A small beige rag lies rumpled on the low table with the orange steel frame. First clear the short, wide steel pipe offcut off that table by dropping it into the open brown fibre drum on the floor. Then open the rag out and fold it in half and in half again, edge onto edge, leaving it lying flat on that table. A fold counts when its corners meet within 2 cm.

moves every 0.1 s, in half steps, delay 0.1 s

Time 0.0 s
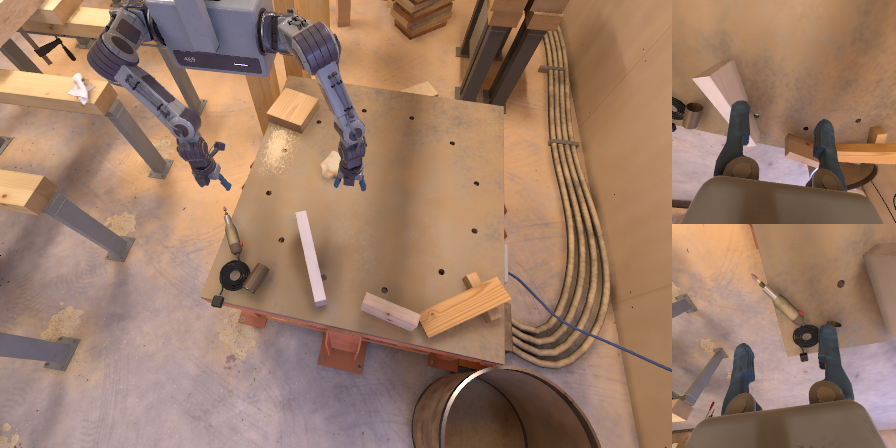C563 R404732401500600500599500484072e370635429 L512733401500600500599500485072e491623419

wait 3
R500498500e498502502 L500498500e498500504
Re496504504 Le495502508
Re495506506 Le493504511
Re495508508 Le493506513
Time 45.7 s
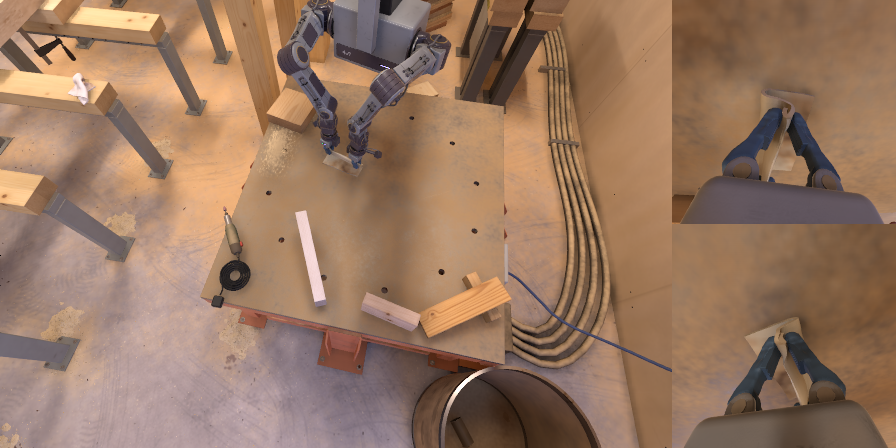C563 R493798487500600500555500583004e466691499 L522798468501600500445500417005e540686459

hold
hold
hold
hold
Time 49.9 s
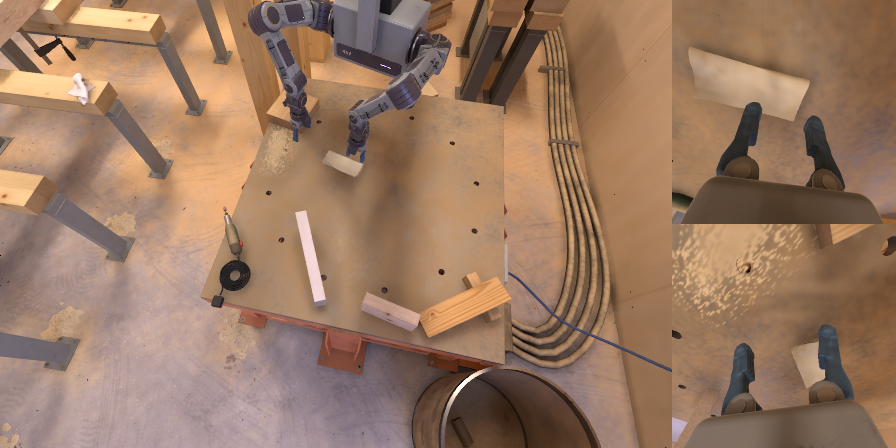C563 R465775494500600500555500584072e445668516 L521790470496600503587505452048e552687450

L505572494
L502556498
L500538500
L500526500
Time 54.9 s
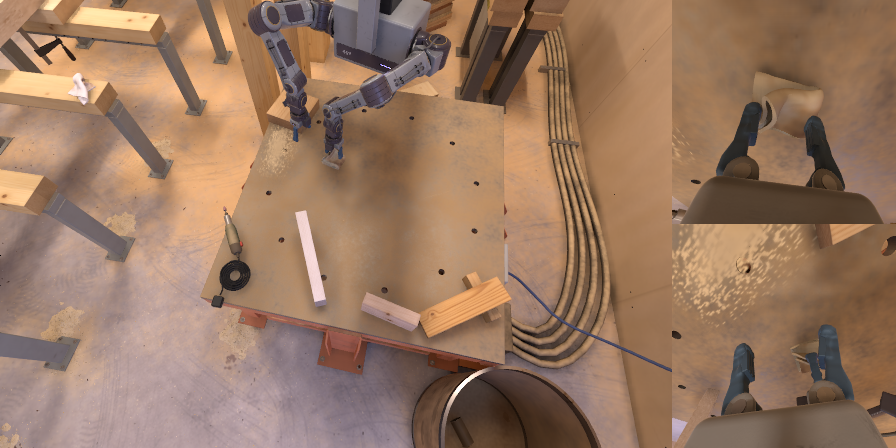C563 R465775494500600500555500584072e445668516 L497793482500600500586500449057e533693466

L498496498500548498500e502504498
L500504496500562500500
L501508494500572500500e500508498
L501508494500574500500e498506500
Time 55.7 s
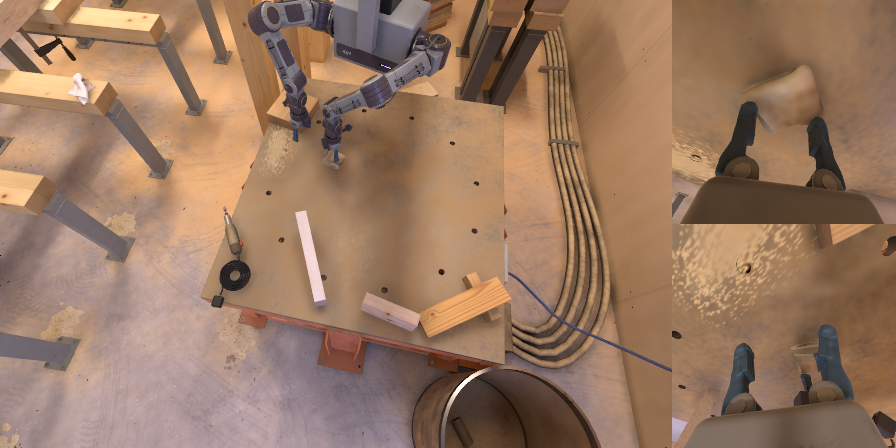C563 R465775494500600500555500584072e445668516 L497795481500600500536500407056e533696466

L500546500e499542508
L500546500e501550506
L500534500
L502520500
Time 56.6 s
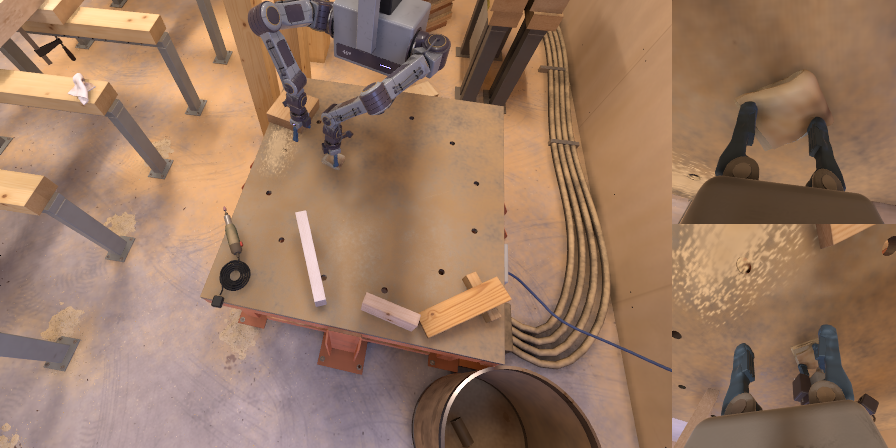C563 R465775494500600500555500584072e445668516 L497802481500600500533500406057e533703467

L504430498
L507412493500500500509
L516402482
L525400474500500500508
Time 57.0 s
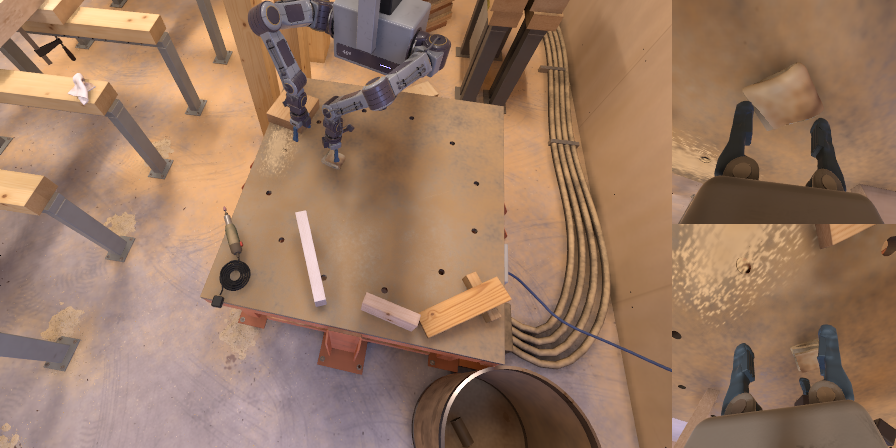C563 R465775494500600500555500584072e445668516 L498789480499600500533500406066e536692463

L531404469e544428466
L531416469e545440468
L522442478
L513470489
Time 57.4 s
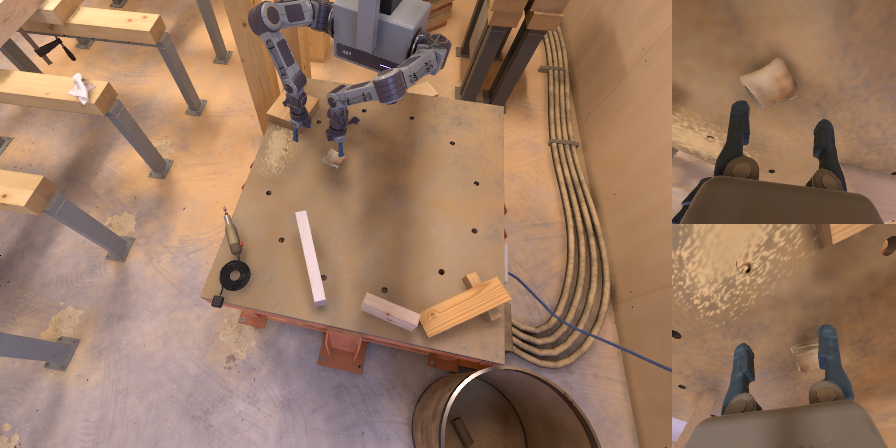C563 R465775494501600499555500584072e445668516 L503775475499600500533500406072e542683458

hold
hold
hold
hold
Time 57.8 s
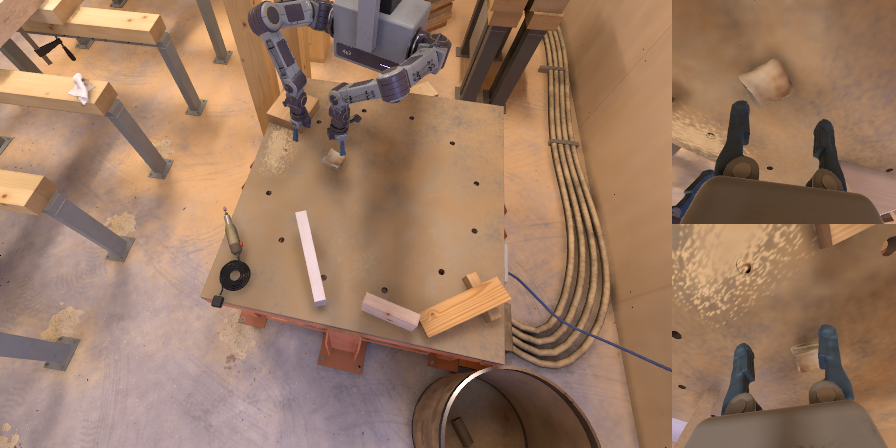C563 R465775494500600500555500584072e445668516 L504773475499600500533500406072e544680457

hold
hold
hold
hold
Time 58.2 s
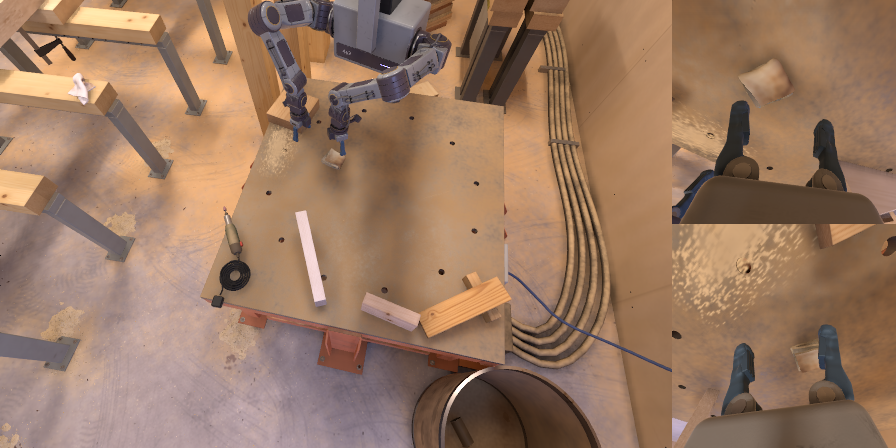C563 R465775494500600500555500584072e445668516 L504773475500600500533500406072e544680457

hold
hold
hold
hold
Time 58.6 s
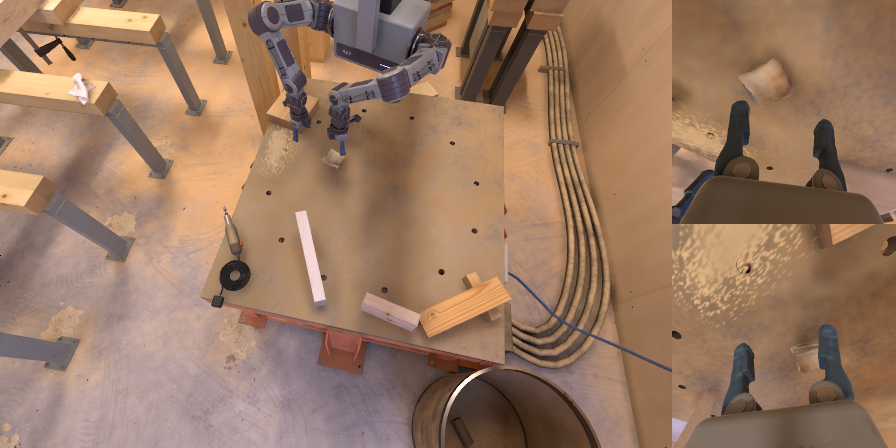C563 R465775494500600500555500584072e445668516 L504773475500600500533500406072e544680457

done
